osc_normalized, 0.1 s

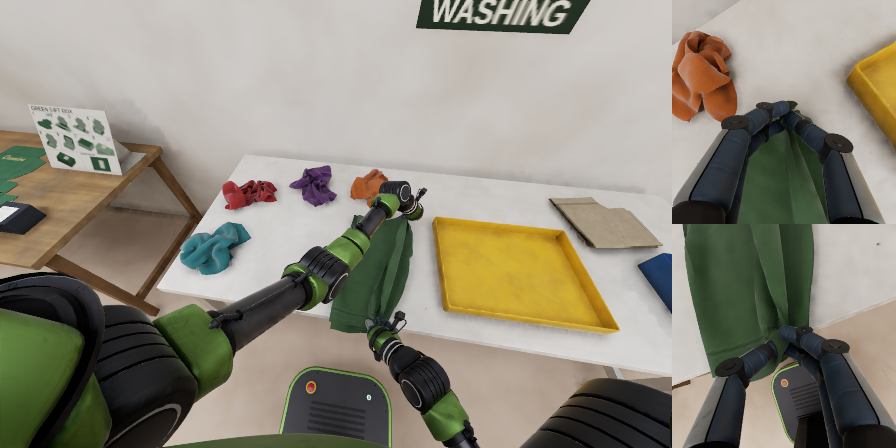R 314 -93 60, 58 1 -82, -28 -94 -21, 0, tips 0 -5 145, 12 3 145, -12 5 148. L 741 -188 103, 63 -14 -77, -50 -83 -26, 0, tips 0 7 146, 12 -3 147, -12 -5 147. Base. Head 8 52. Camera 107 9 790, 61 9 -79, 14 -99 0

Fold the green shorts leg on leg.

[-0.003, -0.007, -0.021, 0.000, 0.000, 0.000, 1.00, 0.000, 0.000, 0.000, 0.000, 0.000, 0.000, 0.000, 0.000, 0.000, 0.004, -0.013, -0.032, 0.015, -0.003, -0.025, 1.00, 0.000, 0.000, 0.000, 0.000, 0.000, 0.000, 0.000, 0.000, 0.000, 0.000, 0.000, 0.000, 0.000, 0.000]
